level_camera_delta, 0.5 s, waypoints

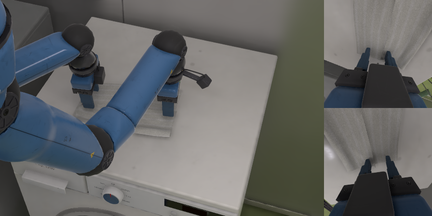R 27 944 888, 2 99 15, 14 -15 98, 45. L -183 946 918, 2 99 17, -14 17 -97, 45. Camera 1820, 0 73 68, 100 -1 0

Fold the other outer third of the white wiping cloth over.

R505498530502500499500 L504498532500500500500
